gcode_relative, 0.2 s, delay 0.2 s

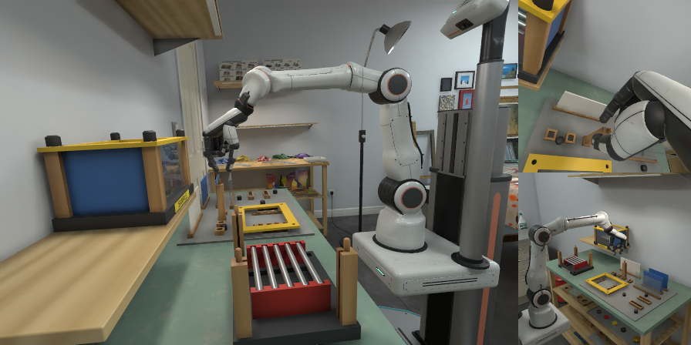R 663 -35 216, 0 1 -100, 95 -31 0, 10, tips 21 44 177, 22 89 178, 9 62 105, -14 57 94, -30 55 85. Base. Camera 599 813 342, -7 -98 -18, -100 8 -5

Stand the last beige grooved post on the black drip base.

G91 G1 X4.3 Y-16.6 Z-9.8 A0.1 B-0.1 C-0.2 S10.3
